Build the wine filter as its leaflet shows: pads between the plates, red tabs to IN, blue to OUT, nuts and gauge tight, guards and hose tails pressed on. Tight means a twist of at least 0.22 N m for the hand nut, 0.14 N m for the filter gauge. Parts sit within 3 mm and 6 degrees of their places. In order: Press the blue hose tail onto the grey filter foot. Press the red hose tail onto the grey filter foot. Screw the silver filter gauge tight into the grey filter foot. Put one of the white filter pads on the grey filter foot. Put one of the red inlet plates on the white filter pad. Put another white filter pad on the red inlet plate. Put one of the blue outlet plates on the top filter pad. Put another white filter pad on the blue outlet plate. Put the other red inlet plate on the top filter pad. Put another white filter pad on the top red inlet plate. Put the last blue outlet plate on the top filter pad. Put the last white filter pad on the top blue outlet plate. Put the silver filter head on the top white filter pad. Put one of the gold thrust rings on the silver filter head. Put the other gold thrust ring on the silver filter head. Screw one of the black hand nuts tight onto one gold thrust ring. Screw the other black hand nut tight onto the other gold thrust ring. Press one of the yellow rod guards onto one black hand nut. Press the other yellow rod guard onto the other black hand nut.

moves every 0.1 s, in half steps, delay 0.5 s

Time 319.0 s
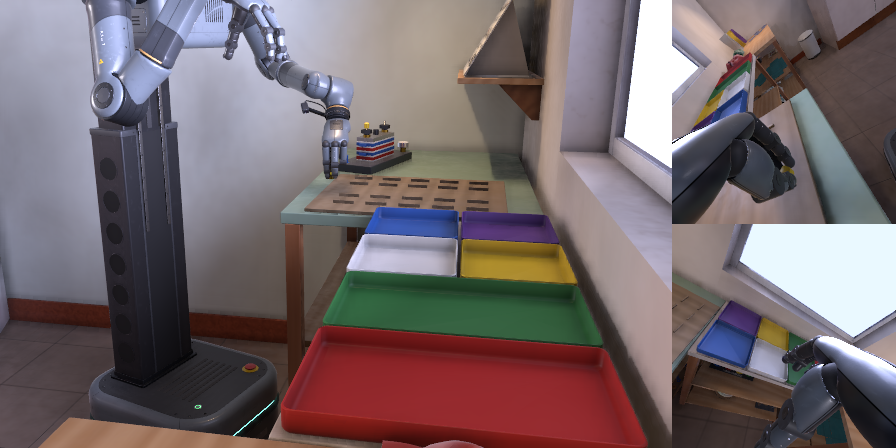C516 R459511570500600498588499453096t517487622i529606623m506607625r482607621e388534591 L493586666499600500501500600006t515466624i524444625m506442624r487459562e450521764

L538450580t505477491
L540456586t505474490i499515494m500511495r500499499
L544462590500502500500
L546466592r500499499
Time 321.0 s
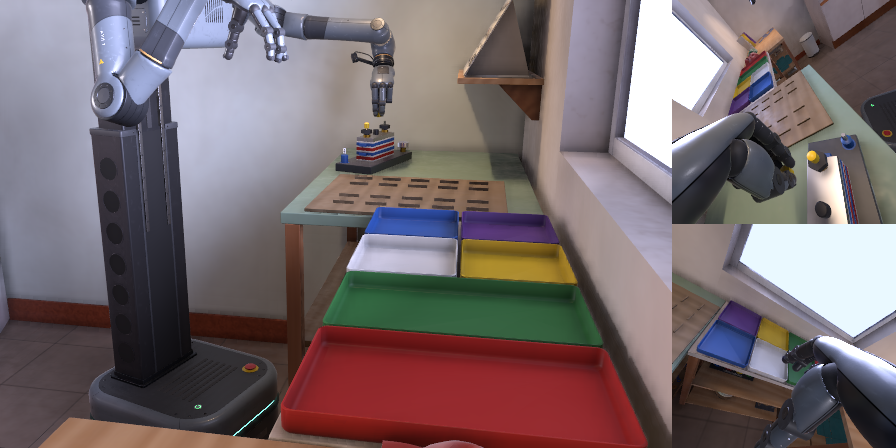C516 R459511570500600498589499453096t517487622i529606623m506607625r482607621e388534591 L529556754500600499501501600005t516465623i524445625m506442625r486457556e448493784

L504514518
L500512506
L500508500
L500504500
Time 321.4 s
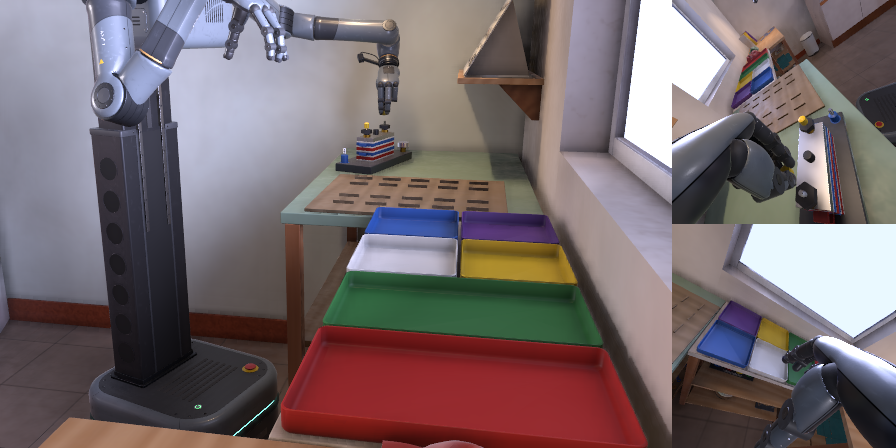C516 R459511570500600498589499453096t517487622i529606623m506607625r482607621e388534591 L534558770499600499501501600005t516465623i524445625m506442625r486457556e454493782

Lt505475490i499515493
hold
hold
L497502497
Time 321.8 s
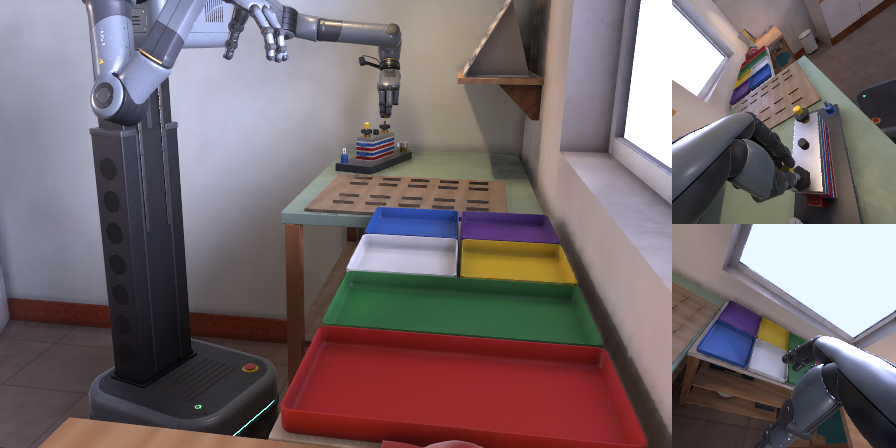C516 R459511570500600498589499453096t517487622i529606623m506607625r482607621e388534591 L534560772499600500501500600005t516465623i524445625m506442625r486457556e456493781

L494504497501500501500
L496504498
L500504500
L501504499
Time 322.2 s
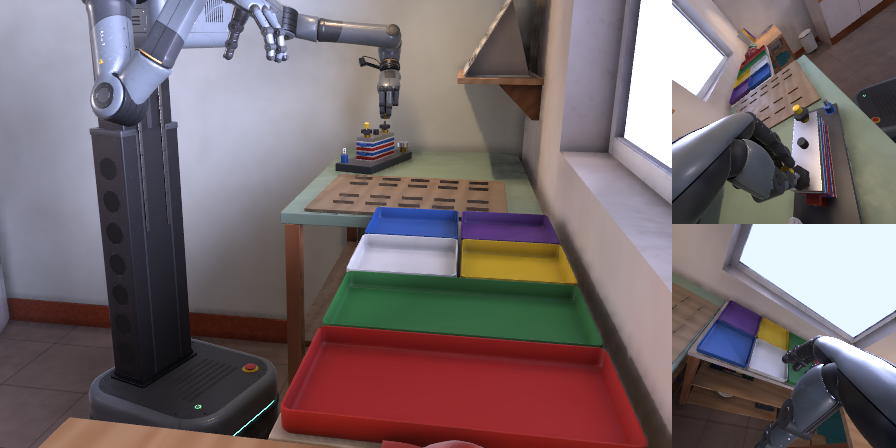C516 R459511570500600498588499453096t517487622i529606623m506607625r482607621e388534591 L534561772499600500501500600005t516465624i524445625m506442624r486457556e456493781

L501506499
L500508500
L500508500
hold
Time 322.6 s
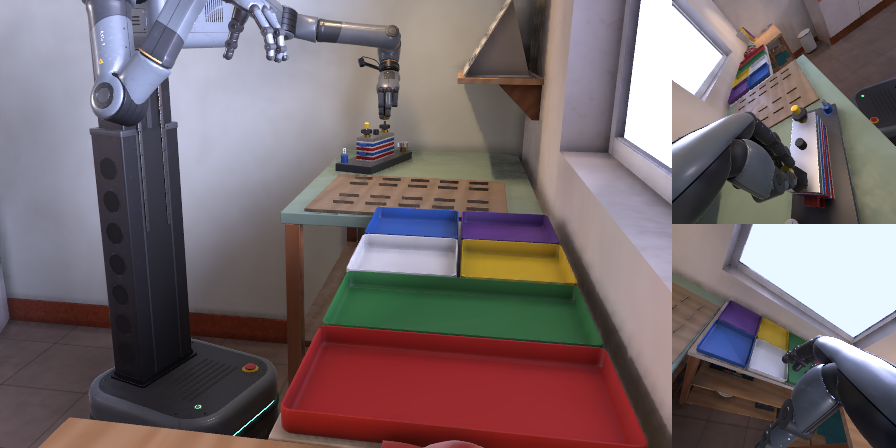C516 R459511570500600498588499453096t517487622i529606623m506607625r482607621e388534591 L534562772499600501501499600005t516465624i524445625m506442624r486457556e456494781

L499502499
hold
hold
L500500500
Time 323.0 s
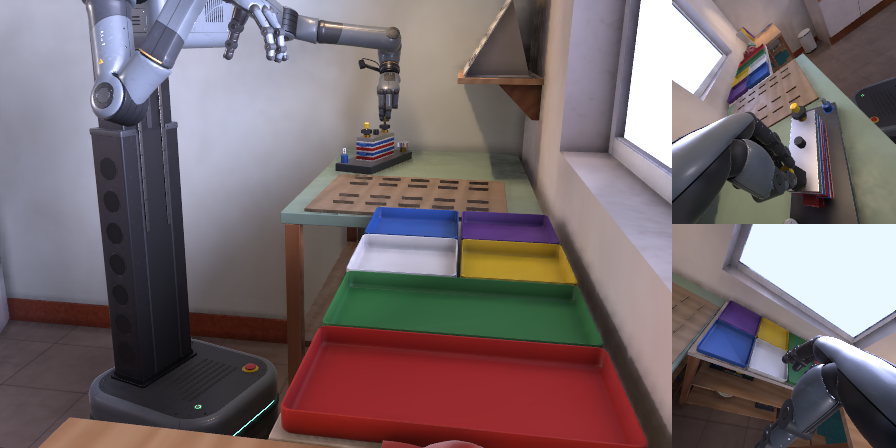C516 R459511570500600498588499453096t517487622i529606623m506607625r482607621e388534591 L534563772499600501501499600005t516465624i524445625m506442624r486457556e456494781

hold
hold
hold
hold
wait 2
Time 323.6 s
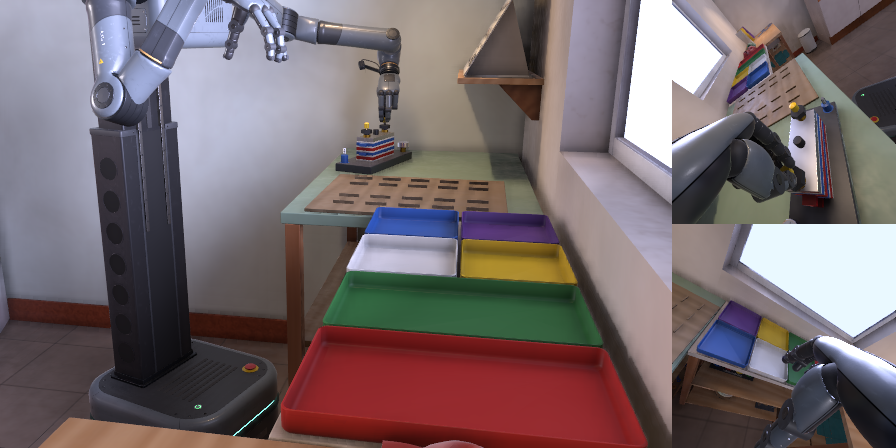C516 R459511570500600498588499453096t517487622i529606623m506607625r482607621e388534591 L534564772499600501501499600005t517465624i524445625m506442624r486457556e456495781

L500500497506500500500
L502500496513500502500
L502500493518500502500
L503500492523500501500
L503500492523500501500
L502500493517500500500i499515493m500510495
L503504494508500500500
L503508497
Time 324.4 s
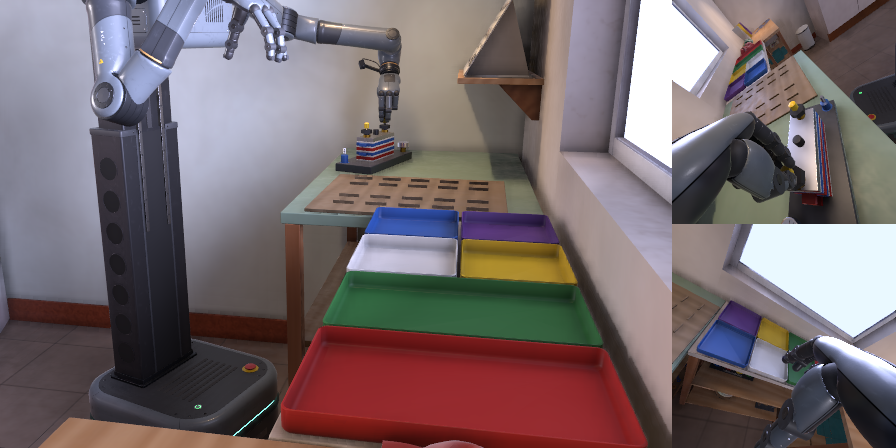C516 R459511571500600498589499453096t517487622i529606623m506607625r482607621e388534591 L534564772498600507501493600005t517465624i524445625m506442624r486457556e456493782

L503512497
L503514497500500500500
R503500500
L504512499
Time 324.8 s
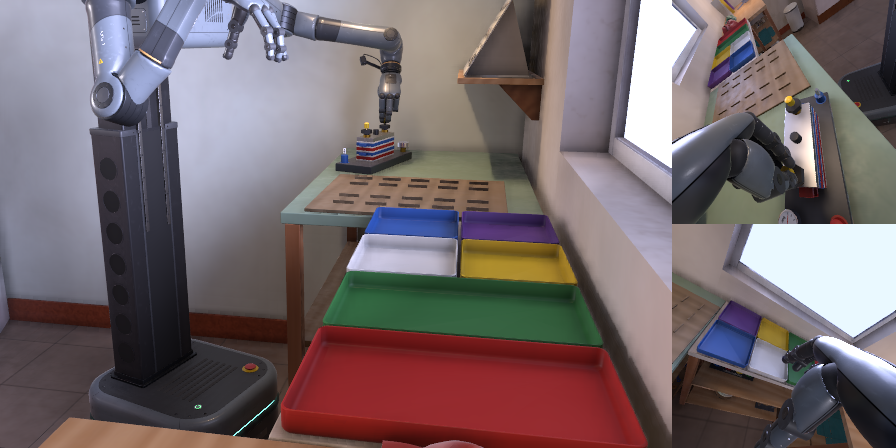C516 R459511570500600498589499453096t517487622i529606623m506607625r482607621e388534591 L534564771497598521501479598005t517465624i524446624m506443624r486457556e456491783

Lt502474489i499514494m500508496
hold
hold
hold
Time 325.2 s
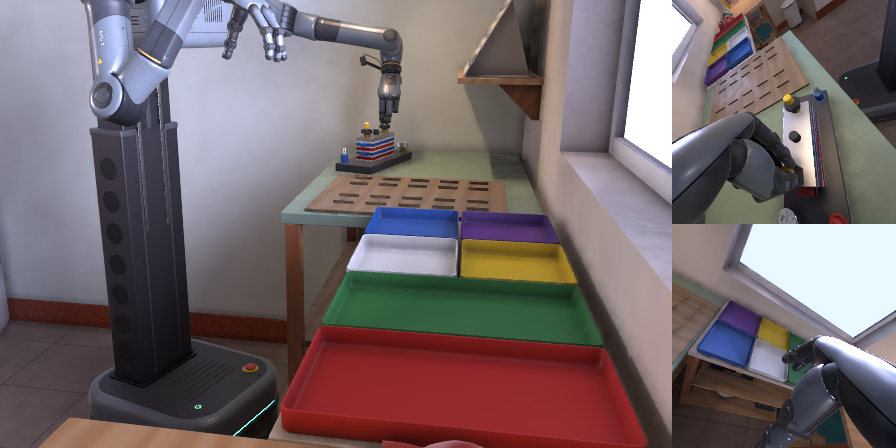C516 R459511570501600498589499454096t517487622i529606623m506607625r482607621e388534591 L534565771497597522501478597005t518466624i524447624m506444624r486457556e456491782

hold
L504504499
L503500500t501479493i499510496m500504499
L503498500t501484495i499508497m500503499
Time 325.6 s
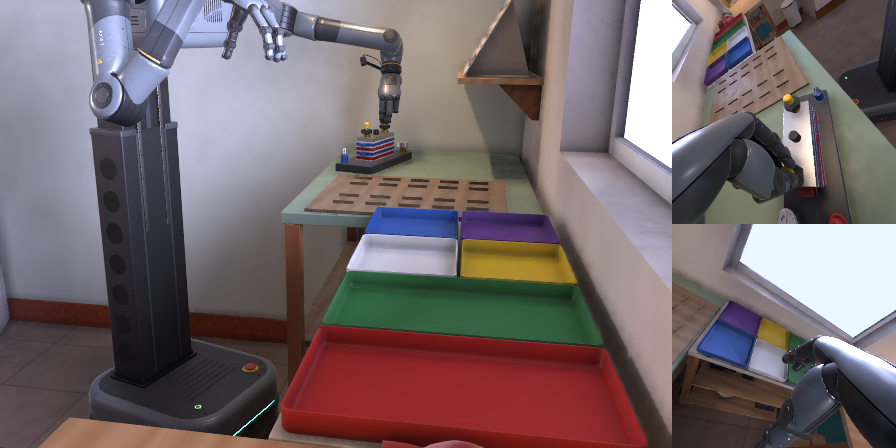C516 R459511570501600498589499453096t517487622i529606623m506607625r482607621e388534591 L534565771497597522501478597005t517467624i524447624m506444623r486457556e456491782

L504496499t500487497i499507498m500502500
L503494497t500490497i500506498m500501499
L503492497t500491497i500505498m500501499
Lt500492498m500501499
Lt501493498i500504498r500500501
Li500503499
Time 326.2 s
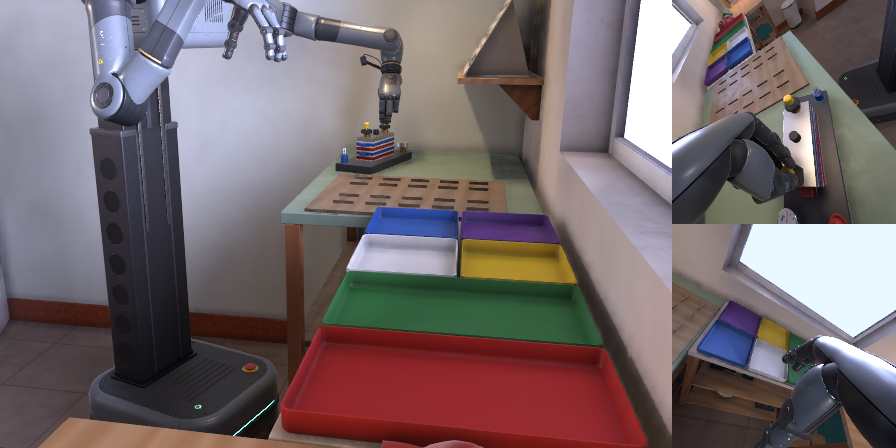C516 R459511570500600498588499453096t517487622i529606623m506607625r482607621e388534591 L534564771497597522501478598006t517467624i524446624m506443624r486457556e456491782

Lt501493498r500501502
Lr500501502
Lt501494499r500501502
hold
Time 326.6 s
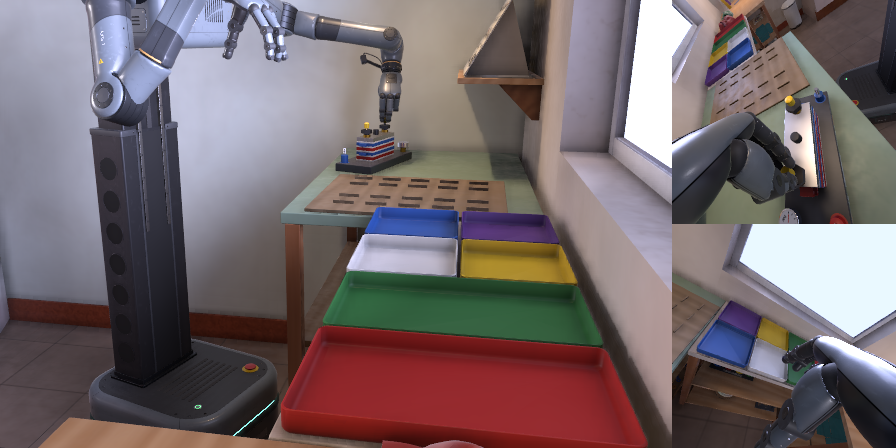C516 R459511570500600498588499453096t517487622i529606623m506607625r482607621e388534591 L534563771497597522501478598007t516467624i524446624m506442625r486457556e456491783

Lr500500501
Li500503499r500500501
hold
Lr500500501
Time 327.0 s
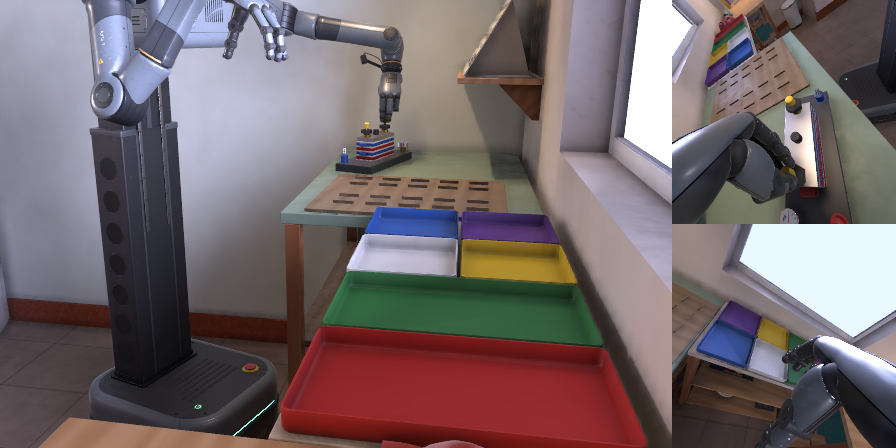C516 R459511570500600498588499453096t517487622i529606623m506607625r482607621e388534591 L534563771497597522501478598008t516467624i524445625m506441625r487458559e456491783

hold
Lt500495498
hold
hold
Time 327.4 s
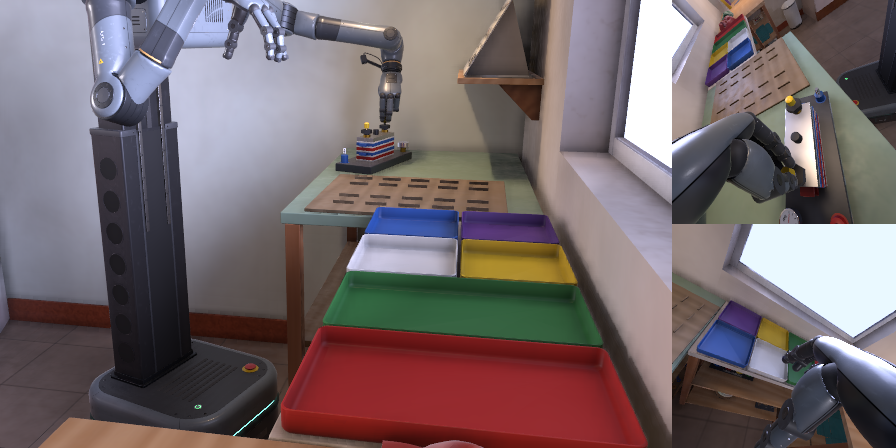C516 R459511570500600498588499453096t517487622i529606623m506607625r482607621e388534591 L534563771497598522501478598008t516467624i524445625m506441625r487459560e456491783

hold
hold
hold
hold
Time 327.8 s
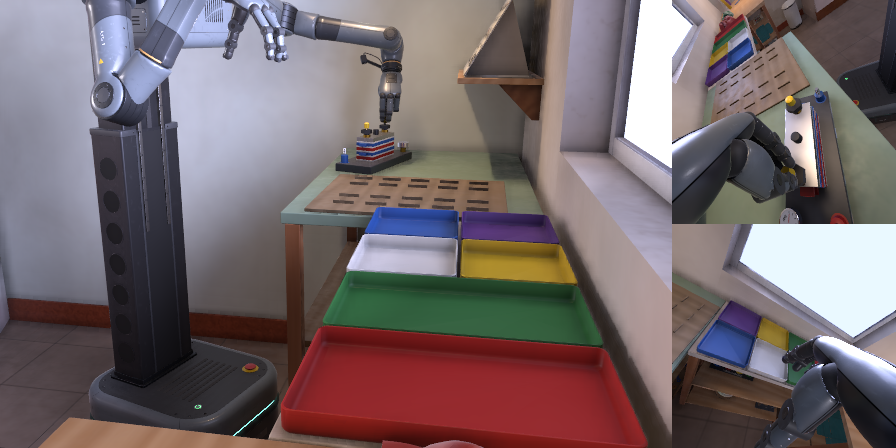C516 R459511570500600498589499453096t517487622i529606623m506607625r482607621e388534591 L534563771497598522501478598008t516467624i524445625m506441625r487458561e456491783

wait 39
Lt501495499
hold
hold
hold
hold
hold
